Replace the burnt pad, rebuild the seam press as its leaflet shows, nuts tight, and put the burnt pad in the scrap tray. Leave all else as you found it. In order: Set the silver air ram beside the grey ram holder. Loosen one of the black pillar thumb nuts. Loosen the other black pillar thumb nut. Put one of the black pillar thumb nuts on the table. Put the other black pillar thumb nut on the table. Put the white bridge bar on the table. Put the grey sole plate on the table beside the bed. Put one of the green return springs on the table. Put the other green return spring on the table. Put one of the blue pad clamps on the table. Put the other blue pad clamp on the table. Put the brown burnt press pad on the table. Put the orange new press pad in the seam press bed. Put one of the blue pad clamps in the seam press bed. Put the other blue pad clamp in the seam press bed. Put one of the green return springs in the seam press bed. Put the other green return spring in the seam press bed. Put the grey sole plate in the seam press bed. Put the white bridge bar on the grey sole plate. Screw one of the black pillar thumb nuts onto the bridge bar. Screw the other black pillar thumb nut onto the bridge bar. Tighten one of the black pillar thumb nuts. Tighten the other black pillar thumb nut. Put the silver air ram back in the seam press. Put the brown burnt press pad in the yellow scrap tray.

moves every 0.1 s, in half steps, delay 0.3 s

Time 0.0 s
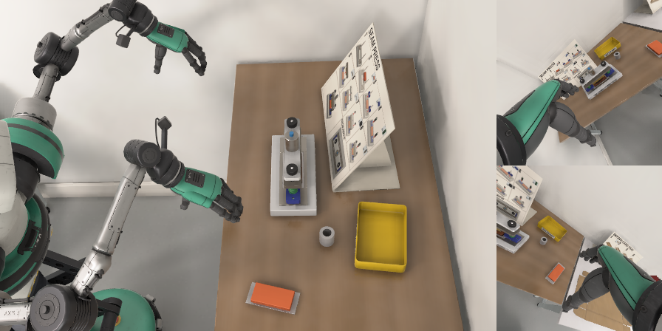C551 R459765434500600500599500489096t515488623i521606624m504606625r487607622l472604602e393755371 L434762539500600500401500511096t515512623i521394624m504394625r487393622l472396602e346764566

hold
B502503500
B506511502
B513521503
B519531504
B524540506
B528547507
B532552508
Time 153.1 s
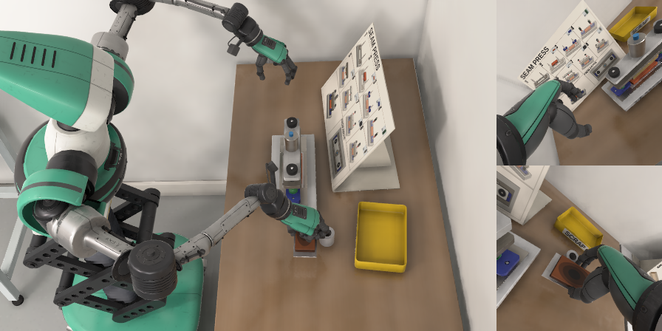C551 R512839461499600501600501491047t515516624i523577626m506577625r490540558l479540553e429771400 L494806574500600500403500524060t515491625i523416626m506416625r490460566l479461560e396759621

R583496512500506498500
R564498508500506498500r499501499l500501499
R546496504
R524498502
hold
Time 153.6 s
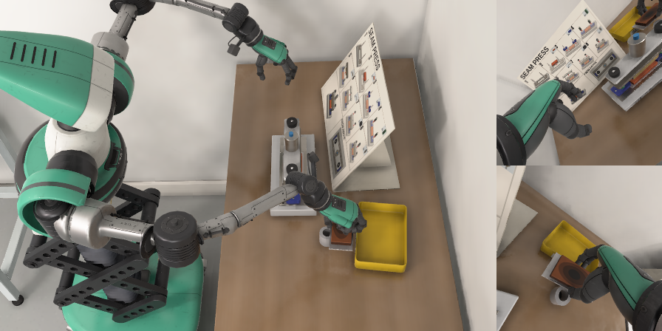C551 R536837464499600501599502485047t515516624i524577625m506577625r490542557l478541551e439775420 L494806574500600500403500524060t515491625i523416626m506416625r490460566l479461560e396759621

hold
hold
hold
B505500500
B513500500
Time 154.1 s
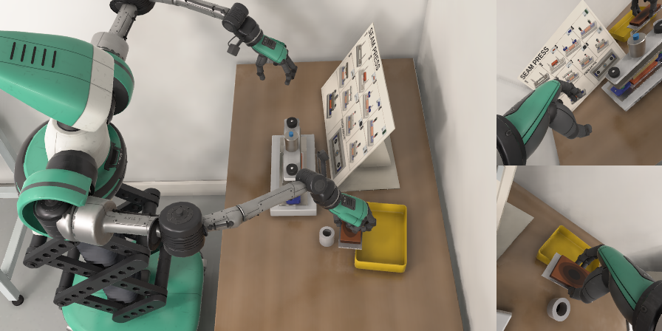C551 R540837465500600501599501484047t515516624i524577625m506577625r490542556l478542551e441777428 L494806574500600500403500524060t515491625i523416626m506416625r490460566l479461560e396759621

B521500500
B526500500
B530500500
B530500499
B526500499
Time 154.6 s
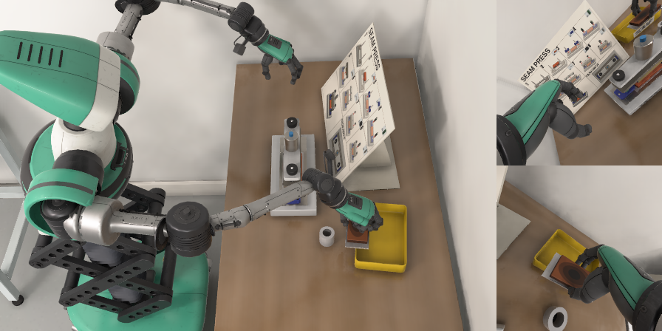C551 R546836464500600501599500484047t515516624i524577625m506577625r490542556l478542551e446777427 L500806573500600500403500524060t515491625i523416626m506416625r490460566l479461560e401759620

B520500500
B512500500
hold
hold
hold
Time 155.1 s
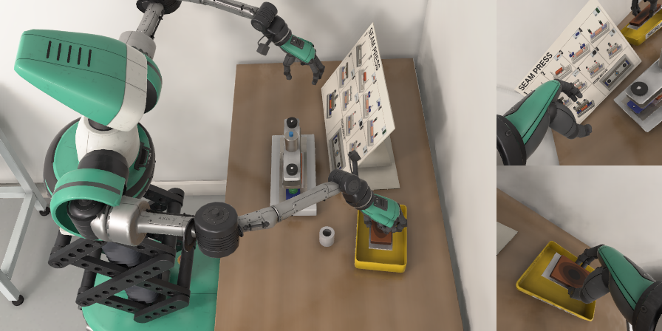C551 R560837464500600501599501484047t515516624i524577625m506577625r490542556l478542551e460777427 L514806572499600500403499525060t515491625i523416626m506416625r490460566l479461560e415759620

hold
hold
hold
hold
hold
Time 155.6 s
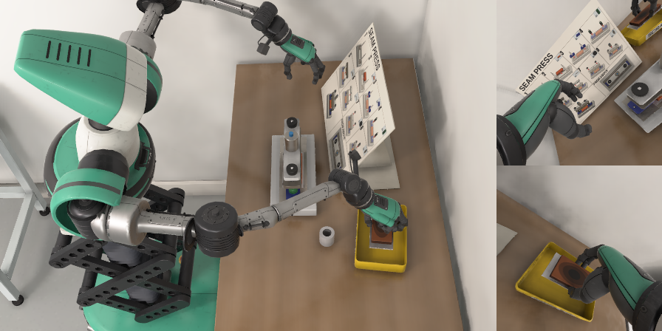C551 R560837463500600501599500484047t515516624i524577625m506577625r490542556l478542551e461777427 L514806572500600500403500525060t515491625i523416626m506416625r490460566l479461560e416759620

R492514501
R490534501
R492546501
R498544500
R500536500
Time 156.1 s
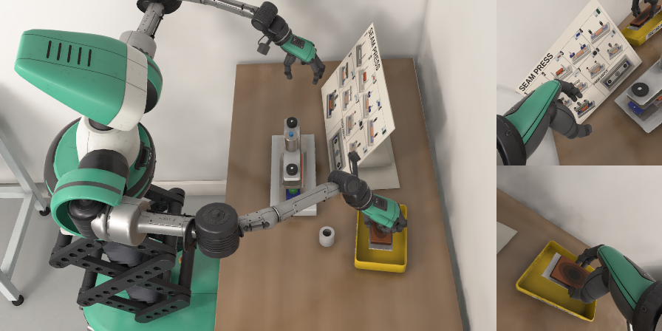C551 R559839464500600501599500484047t515516624i524577625m506577625r490542556l478542551e461777426 L514806572500600500403500525060t515491625i523416626m506416625r490460566l479461560e416759620

R500526500
R498518502
R498514500
R498506500500500498500
hold
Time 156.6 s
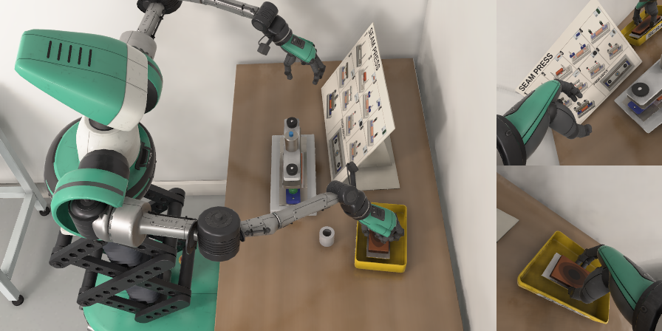C551 R559849464500600501599500484047t515516624i524577625m506577625r490542556l478542551e461782427 L514806572500600500403500525060t515491625i523416626m506416625r490460566l479461560e416759620

hold
hold
Rt501511499i499495500m500495499
R500496500t501500500i500499500m500499500
R500494500t500499500i500501500m500501500
R500492500t500499500i500502500m500502500
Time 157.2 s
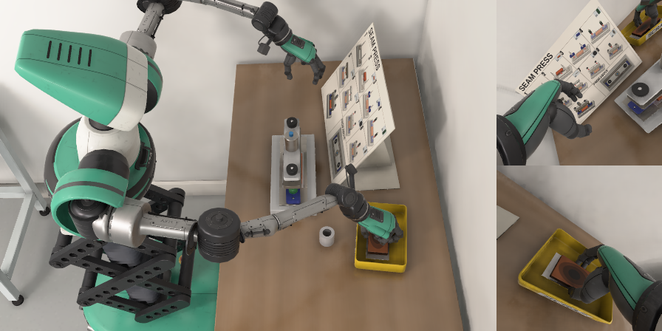C551 R559851464500600501599500484047t515516624i524577625m506577625r490542556l478542551e461783427 L514806572500600500403500525060t515491625i523416626m506416625r490460566l479461560e416759620

R500492500t500499500i500502500m500503500
R500490500t500498500i500503500m500503500
R500476498t500492500i500508500m500508500r500500503l500498503
R498458498t500492500i500508500m500508500r500499504l500499503
R494436499i500506500r500498507l501498506
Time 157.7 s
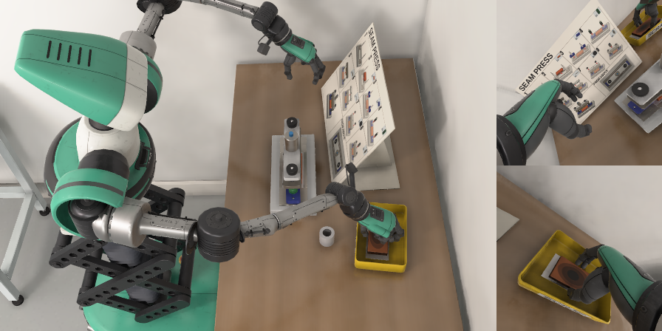C551 R559849464501600501599500483053t515512625i524580626m506580626r490542556l478542551e461782427 L514806572500600500403500525060t515491625i523416626m506416625r490460566l479461560e416759620

R486418499t500498500l501500503
R462414500r500500504l500500503
R440418500r500500502l500500502
R430426500r500500502
R430434502500500502500r500500502
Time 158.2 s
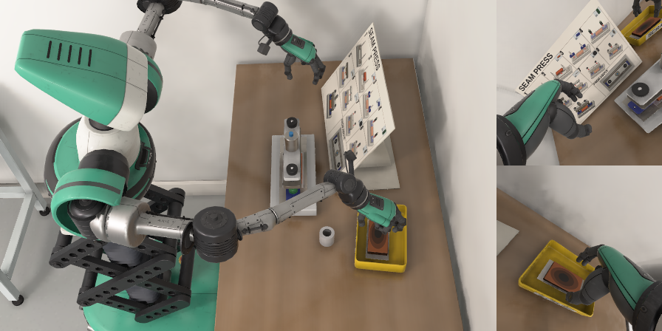C551 R557834463501600501599499483069t515505625i524588626m506589625r490540563l478540556e460776423 L514806572500600500403500525060t515491625i523416626m506416625r490460566l479461560e416759620

R444452503l501500501
R459468504
R480484502l500499501
R494494501l500499501
hold
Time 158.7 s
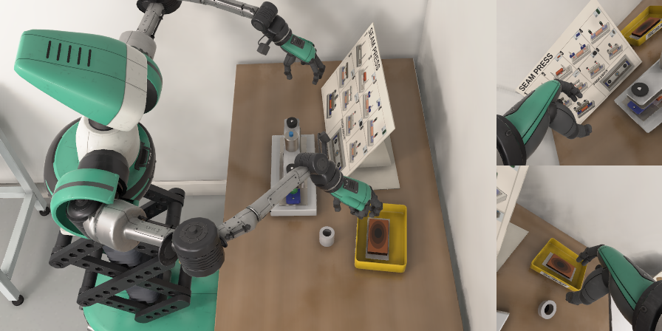C551 R540818464501600501599499483069t515505625i524588626m506589625r490540566l479540559e454765409 L514806572500600500403500525060t515491625i523416626m506416625r490460566l479461560e416759620

hold
hold
hold
hold
hold
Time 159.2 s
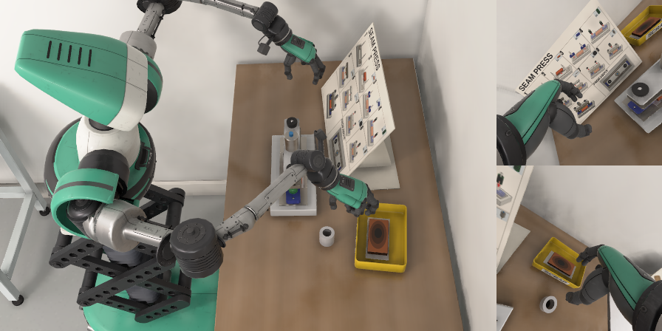C551 R539816464500600501599500483069t515505625i524588626m506589625r490540566l478539560e453763408 L514806572500600500403500525060t515491625i523416626m506416625r490460566l479461560e416759620

hold
hold
hold
hold
hold
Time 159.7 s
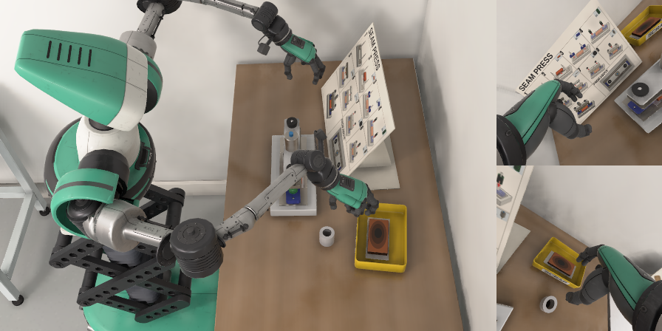C551 R539816464500600501599500483069t515505625i524588626m506589625r490540566l478539560e453763408 L514806572500600500403500525060t515491625i523416626m506416625r490460566l479461560e416759620

done
